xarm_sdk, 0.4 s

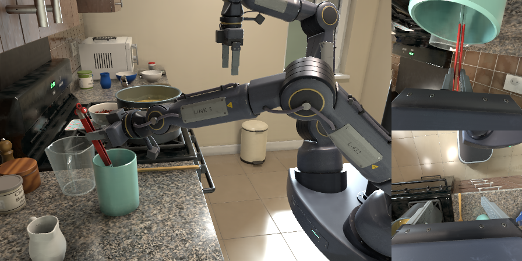R 340 -290 345, 0 0 -100, 0 100 0, 110. L 746 -105 221, 81 -49 -32, 48 87 -12, 13. Camera 597 687 539, -14 -92 -38, -99 15 0
right.set_servo_cartesian([339.7, -289.5, 345.3, 179.9, -0.1, 180.0])
right.set_gripper_position(850)
left.set_servo_cartesian([745.7, -104.6, 220.7, -159.4, 69.8, 170.6])
left.set_gripper_position(100)

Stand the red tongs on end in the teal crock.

right.set_servo_cartesian([339.6, -289.4, 345.4, 180.0, -0.1, 180.0])
left.set_servo_cartesian([744.2, -104.9, 203.4, -159.4, 69.7, 170.6])
left.set_gripper_position(2)
